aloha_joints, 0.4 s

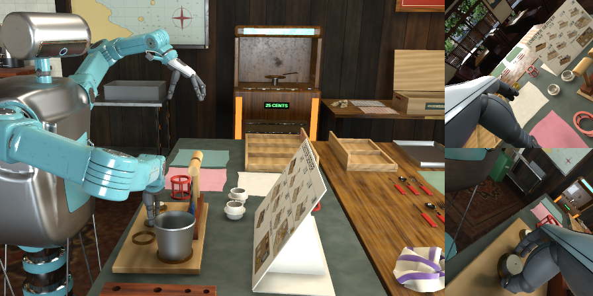R joints 87 29 -106 115 78 -39 -7, 340 10 42, 0 0 -100, -7 100 0, 50, tips 16 14 125, 21 80 126, 4 79 125. L joints 12 112 19 120 105 -66 28, 411 348 352, 0 0 -100, -99 16 0, 96, tips 15 12 123, 21 -105 124, 4 -106 125. Torso joints 326. Base. Camera 567 -1133 601, -1 96 -28, 100 2 1
[0.215, 1.949, 0.331, 2.098, 1.829, -1.157, 0.497, 1.00, 0.015, 0.012, 0.123, 0.021, -0.105, 0.124, 0.004, -0.106, 0.125, 1.527, 0.498, -1.848, 2.006, 1.369, -0.675, -0.122, 0.52, 0.016, 0.014, 0.125, 0.021, 0.080, 0.126, 0.004, 0.079, 0.125, 0.326, 0.000, 0.000, 0.000]

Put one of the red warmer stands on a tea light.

[0.176, 1.878, 0.326, 2.126, 1.834, -1.113, 0.347, 1.00, 0.015, 0.011, 0.123, 0.021, -0.103, 0.124, 0.004, -0.103, 0.125, 1.595, 0.523, -1.796, 2.059, 1.446, -0.730, -0.114, 0.52, 0.016, 0.014, 0.125, 0.021, 0.079, 0.126, 0.004, 0.079, 0.125, 0.326, 0.000, 0.000, 0.000]
